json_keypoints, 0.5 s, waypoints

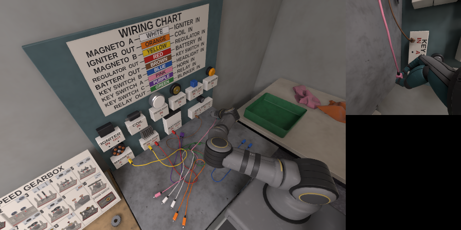R 550 -227 71, 18 -62 -77, 95 32 -4, 1, tips 13 30 104, 13 50 105, 5 37 55. Base. Camera 125 401 800, 60 -40 -69, -62 -78 -8
{"arm": {"points": [528.0, -153.1, 163.2, 539.5, -230.7, 71.7, 559.6, -223.9, 71.0], "thumb": [12.8, 29.5, 104.4], "index": [13.1, 49.9, 105.2], "middle": [5.4, 36.8, 55.0]}, "base": [0.0, 0.0, 0.000]}

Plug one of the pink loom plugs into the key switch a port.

{"arm": {"points": [493.5, -149.9, 178.2, 547.9, -206.9, 87.2, 559.2, -190.4, 85.8], "thumb": [15.4, 50.5, 95.6], "index": [17.6, 28.0, 95.2], "middle": [5.4, 37.3, 53.0]}, "base": [-0.1, -0.9, 0.000]}
